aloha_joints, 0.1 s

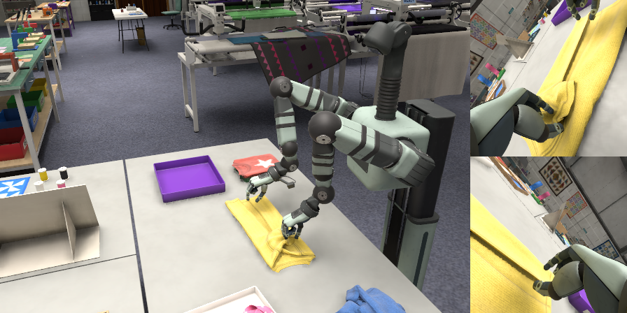R joints 119 10 22 130 31 65 8, 475 -155 54, 34 1 -94, 94 4 34, 14, tips 12 21 105, 13 58 105, 6 36 63, -8 34 56. L joints 122 -2 37 135 46 42 27, 387 82 36, 0 0 -100, -99 12 0, 12, tips 13 -22 105, 13 -57 106, 6 -36 60, -8 -34 55. Torso joints 710. Base. Camera 734 1169 893, -13 -89 -44, -99 16 -3
[2.121, -0.040, 0.641, 2.360, 0.805, 0.727, 0.477, 0.15, 0.013, -0.022, 0.105, 0.013, -0.057, 0.106, 0.006, -0.036, 0.060, -0.008, -0.034, 0.055, 2.083, 0.182, 0.386, 2.276, 0.546, 1.129, 0.137, 0.17, 0.012, 0.021, 0.105, 0.013, 0.058, 0.105, 0.006, 0.036, 0.063, -0.008, 0.034, 0.056, 0.710, 0.000, 0.000, 0.000]

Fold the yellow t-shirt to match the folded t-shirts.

[2.156, -0.004, 0.652, 2.372, 0.776, 0.704, 0.408, 0.15, 0.013, -0.022, 0.105, 0.013, -0.057, 0.105, 0.006, -0.036, 0.061, -0.008, -0.034, 0.056, 2.182, 0.175, 0.182, 2.300, 0.040, 1.035, -0.266, 0.17, 0.013, 0.021, 0.104, 0.012, 0.057, 0.105, 0.006, 0.036, 0.062, -0.008, 0.034, 0.056, 0.709, 0.000, 0.000, 0.000]
